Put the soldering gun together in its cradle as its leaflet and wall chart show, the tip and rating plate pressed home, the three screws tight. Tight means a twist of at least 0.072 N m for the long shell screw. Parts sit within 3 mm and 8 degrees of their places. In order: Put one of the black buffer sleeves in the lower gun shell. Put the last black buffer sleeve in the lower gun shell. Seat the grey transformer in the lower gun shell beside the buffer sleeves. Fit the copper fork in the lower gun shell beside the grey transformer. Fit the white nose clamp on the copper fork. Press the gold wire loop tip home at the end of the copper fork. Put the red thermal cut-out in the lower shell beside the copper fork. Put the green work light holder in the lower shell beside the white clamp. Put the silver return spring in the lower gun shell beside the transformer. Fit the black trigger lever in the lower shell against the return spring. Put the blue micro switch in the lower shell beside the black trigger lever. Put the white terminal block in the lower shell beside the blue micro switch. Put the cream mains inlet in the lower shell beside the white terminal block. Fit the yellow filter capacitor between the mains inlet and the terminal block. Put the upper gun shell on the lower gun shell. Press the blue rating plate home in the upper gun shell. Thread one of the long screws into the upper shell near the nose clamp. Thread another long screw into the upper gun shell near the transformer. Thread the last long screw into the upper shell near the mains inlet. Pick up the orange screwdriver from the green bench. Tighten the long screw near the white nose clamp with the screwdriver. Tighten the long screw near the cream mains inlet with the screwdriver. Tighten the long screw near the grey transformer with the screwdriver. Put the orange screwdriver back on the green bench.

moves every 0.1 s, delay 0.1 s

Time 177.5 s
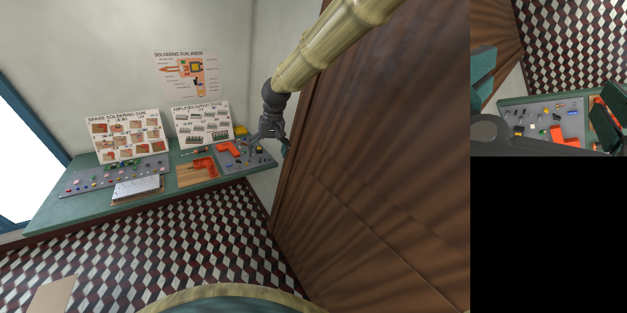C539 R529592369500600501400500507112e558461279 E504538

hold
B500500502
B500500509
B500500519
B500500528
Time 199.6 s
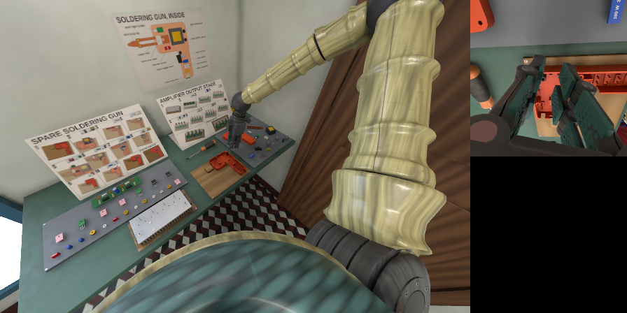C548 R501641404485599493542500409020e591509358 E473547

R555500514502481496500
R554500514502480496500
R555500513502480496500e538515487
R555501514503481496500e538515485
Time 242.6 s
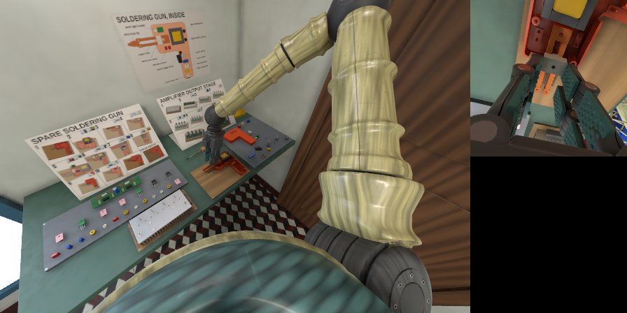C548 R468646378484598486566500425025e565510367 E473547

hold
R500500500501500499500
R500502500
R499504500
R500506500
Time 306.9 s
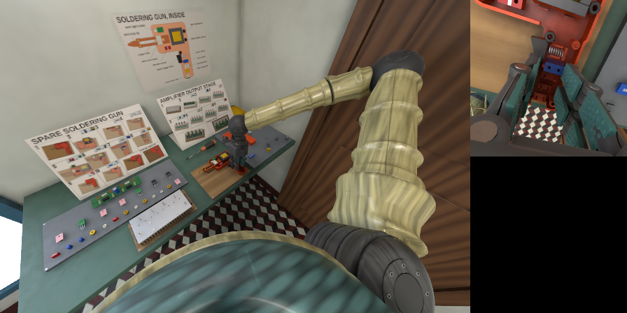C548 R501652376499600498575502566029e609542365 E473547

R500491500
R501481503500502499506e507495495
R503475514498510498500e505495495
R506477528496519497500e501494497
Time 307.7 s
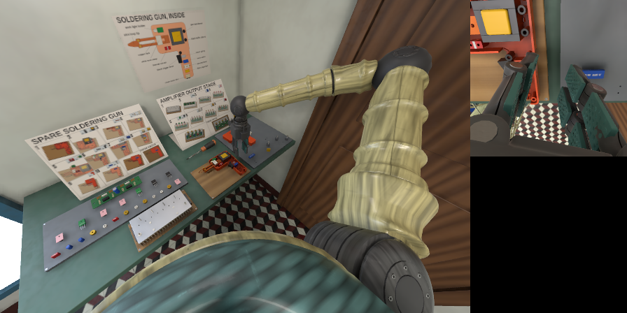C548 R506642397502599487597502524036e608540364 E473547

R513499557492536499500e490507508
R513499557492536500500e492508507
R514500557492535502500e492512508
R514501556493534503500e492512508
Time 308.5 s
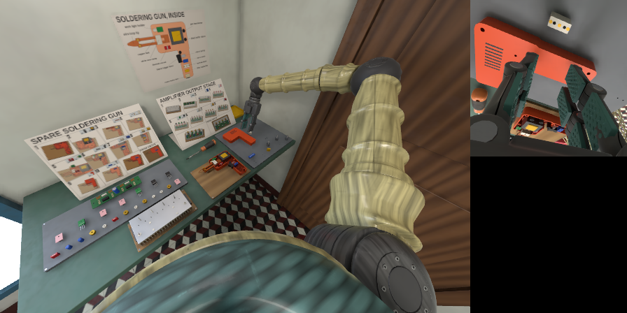C548 R517644443476593472575499434036e601549371 E473547

R499509500
hold
R499499498501500500500
hold
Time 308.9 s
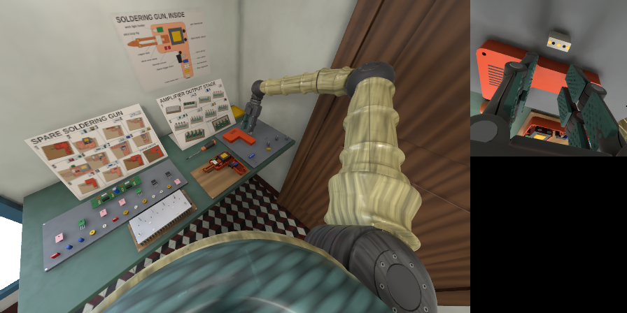C548 R517647444476593473573499432036e601550371 E473547

hold
hold
R503503503
R506506506
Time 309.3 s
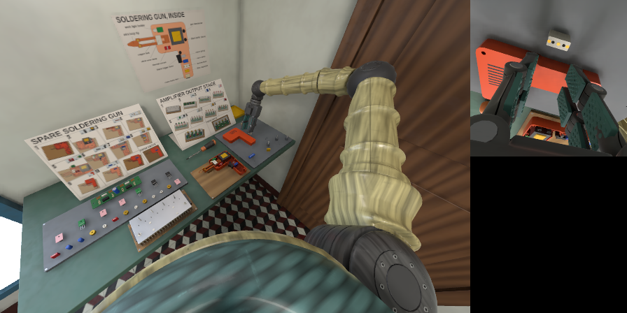C548 R517647444476593473573500432036e601550371 E473547

R505509505
R502509503
R501509501
R500507500
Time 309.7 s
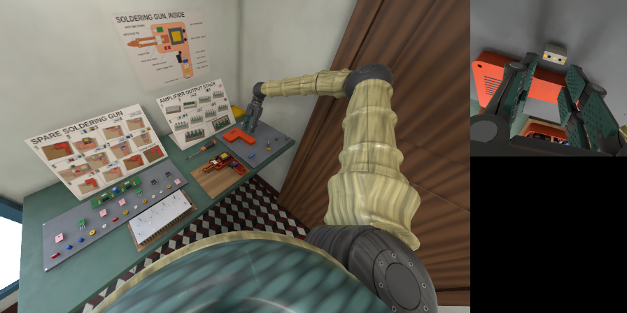C548 R519651446476593473573500432036e600552372 E473547

R499504499
hold
R500499499500499500500
R500499500500499500484
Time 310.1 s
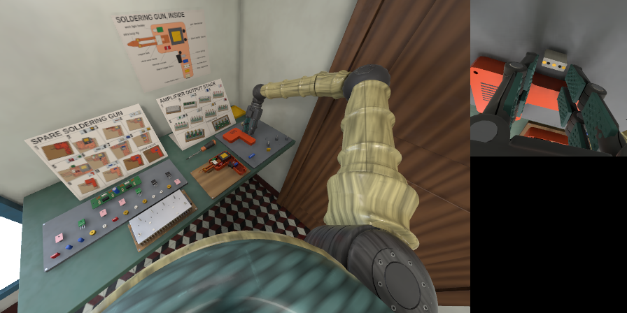C548 R519653446476593473573500432036e599553372 E473547

hold
hold
hold
hold
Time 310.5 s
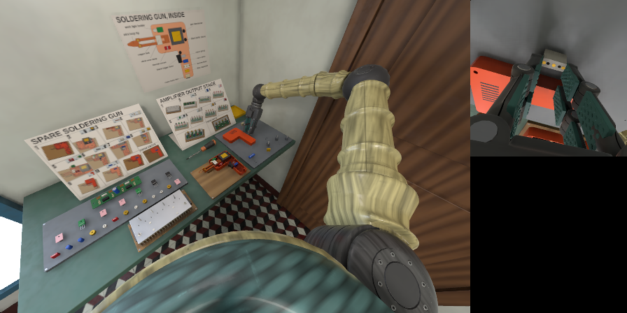C548 R519653446476593473574500433026e599553372 E473547

R500499499500500500493
R500499499500500500504
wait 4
R499489500
R499478498
R497467489501495500500
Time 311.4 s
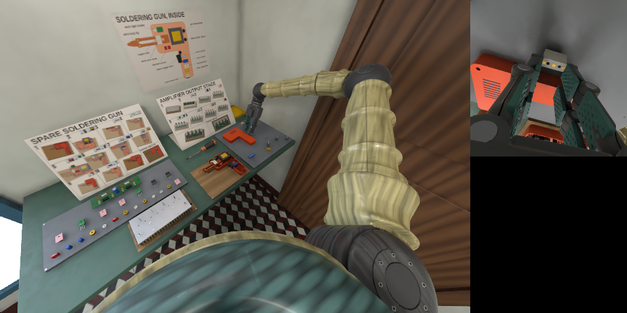C548 R519648445476593473574500433026e600551371 E473547

R495462477500488500500e511486491
R492471462500478500500e511490492
R489487449499470500500
R487496443499467500500
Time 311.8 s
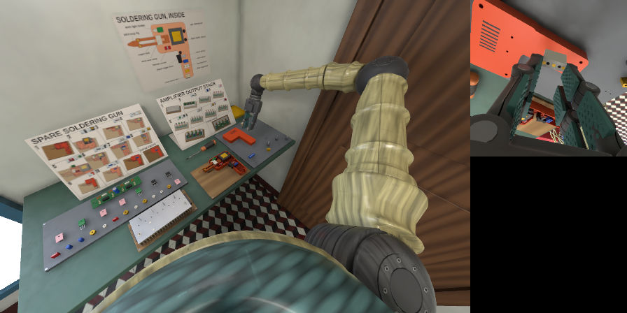C548 R516637430484594468591501458026e605545368 E473547

R487499441499466499500
R487499441499466499500
R487499442499466500500e498496500
R487499443499466500500e497497501
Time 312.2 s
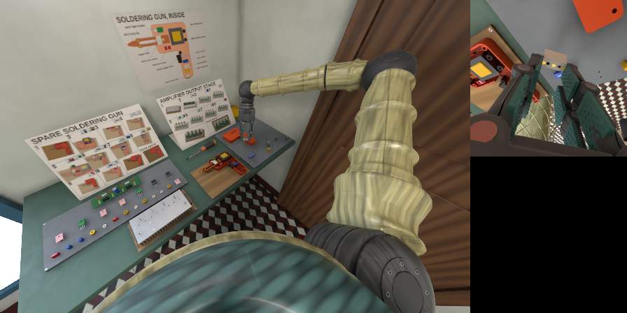C548 R511637405502594465600500508026e606542367 E473547

R488500443499466500500e493494502
R487503443499467499500e488493504
R487507446499469499500e485495506
R490517459499476500500
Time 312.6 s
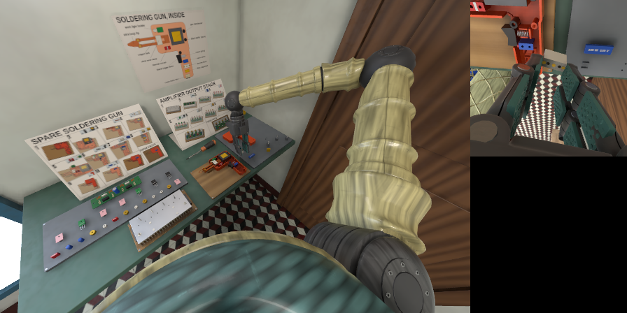C548 R505638381520594471584499554026e601539368 E473547

R494525474499484500500
R497524488
R498517496500498501500
R500509499
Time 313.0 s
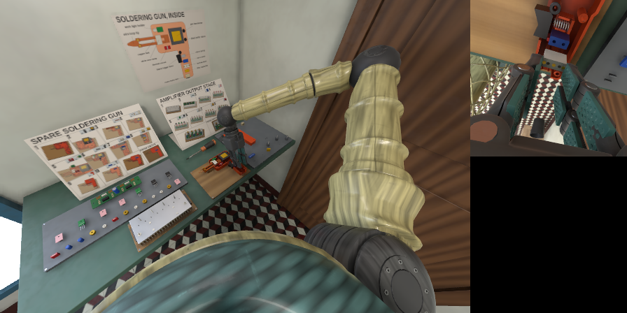C548 R504648374524593473575500566026e596541371 E473547

hold
R500500500500500500500
hold
hold
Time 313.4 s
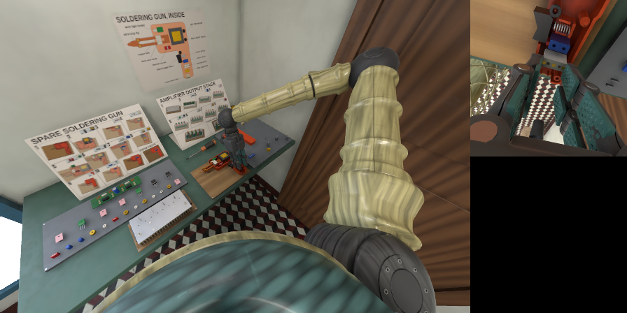C548 R504648374523593473575500566026e597542371 E473547

hold
R500500499
R501500499500499499500
R501501499
R500503499
R500504499
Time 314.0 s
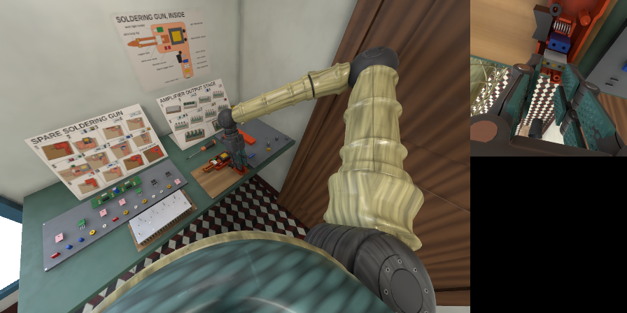C548 R504649374524593473575499567026e596542371 E473547

R499504500
R499502500
hold
hold
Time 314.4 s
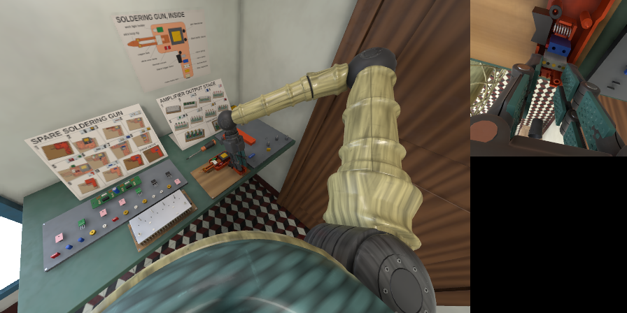C548 R504650374525593473575499567026e596542372 E473547

R500500500500500500515
R500500500500500500505
hold
hold
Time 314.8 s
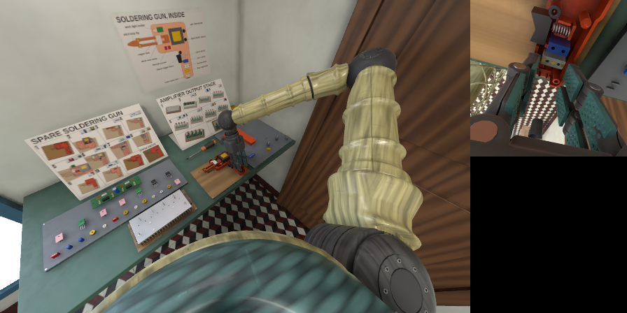C548 R504650374524593473575500567031e596542372 E473547

hold
hold
R500490499e505500498
R500481502500502500495
R500478516501508501500
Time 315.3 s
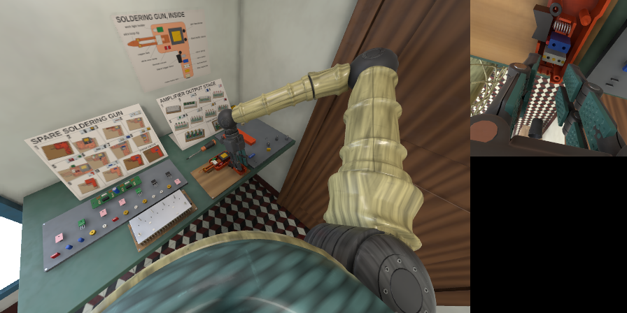C548 R504646374524593473575500566029e598542371 E473547

R500479532502516501500
R500487545502523501500
R501496554502527501500e506506499
R502500557502529501500e502510502
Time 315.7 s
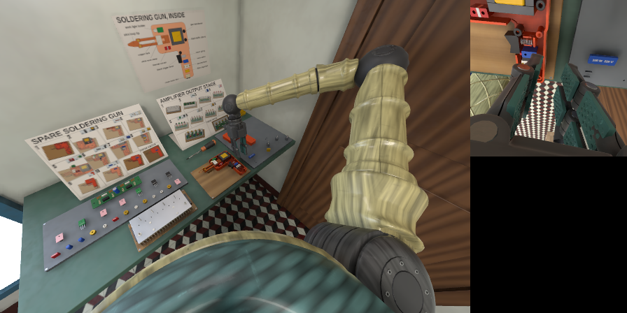C548 R504640393513594470592500538026e601541369 E473547

R501500557503529501500
R500500558504529501500
R500500558504530500500
R500500558504530500500e489506507
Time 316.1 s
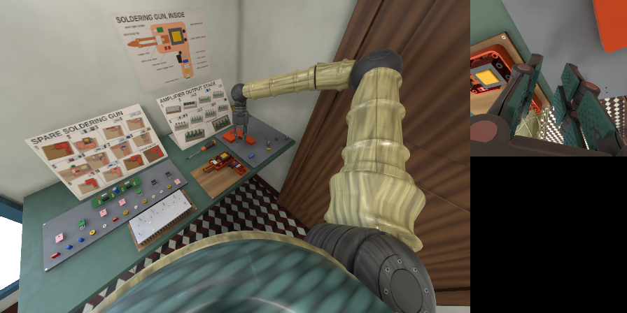C548 R505640418498596470600500494026e598543371 E473547

R500501559504529499500e486506508
R500501559504529499500e482505509
R499501559504529499500e479505510
R499501559503529499500e475506511
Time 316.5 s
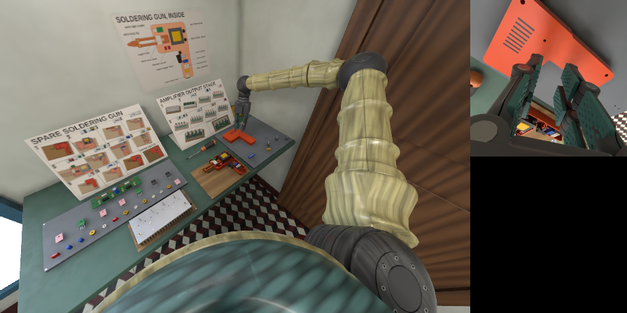C548 R505641444488597477588500452026e590546375 E473547

R500503558503528498500e472507511
R500508550503525498500e474509510
R499512539503520498500e477511509
R499514521503511499500
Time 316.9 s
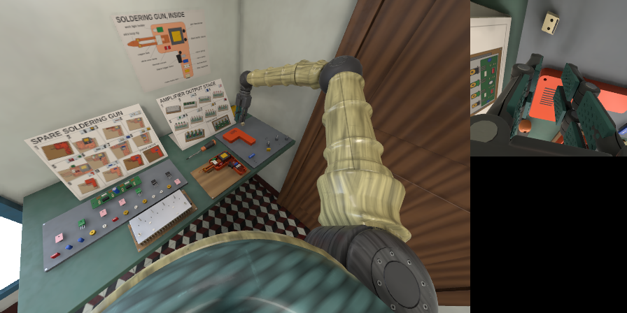C548 R505644466483597485564499423026e578550380 E473547

R499515506
R499510500
hold
hold
